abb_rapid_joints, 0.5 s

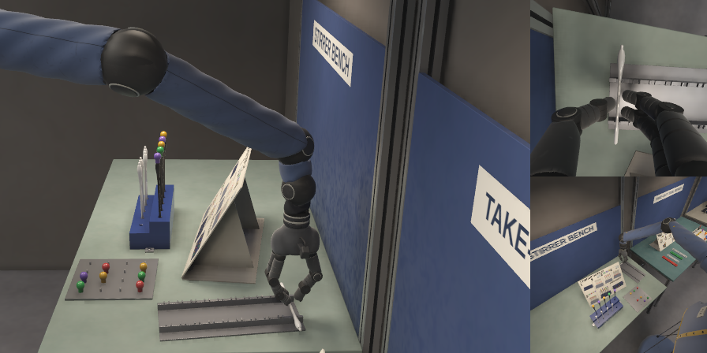R joints 89 43 -123 65 -58 13 -53, 876 -539 63, -1 0 -100, -98 20 1, 9, tips 0 -16 176, 15 15 178, -15 15 178. Torso joints 912. Base. Camera 268 -1819 866, 36 87 -34, 93 -37 3
MoveAbsJ [88.7,43.2,-123.3,65.1,-58.2,12.6,-52.5], vmax, fine, tool0;
g_MoveTo 9.0;
Set_thumb [0.0,-16.4,176.4];
Set_index [15.2,15.1,178.0];
Set_middle [-15.2,15.0,177.9];
Set_torso [912.2];
Set_base [0.0,0.0,0.0];

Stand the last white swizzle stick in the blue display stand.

MoveAbsJ [87.3,42.3,-123.2,64.0,-57.1,12.5,-52.8], vmax, fine, tool0;
g_MoveTo 8.9;
Set_thumb [0.0,-16.6,176.5];
Set_index [15.2,15.3,178.1];
Set_middle [-15.2,15.2,178.0];
